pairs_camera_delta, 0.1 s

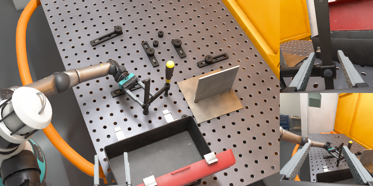R -90 205 1203, -9 -80 59, 100 -8 4, 80. L 29 27 1674, 69 63 -34, -72 58 -39, 56. Camera 2441, 0 -53 -85

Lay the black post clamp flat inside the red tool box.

R: position x=+0 y=+0 z=+0 | L: position x=+0 y=+0 z=+0
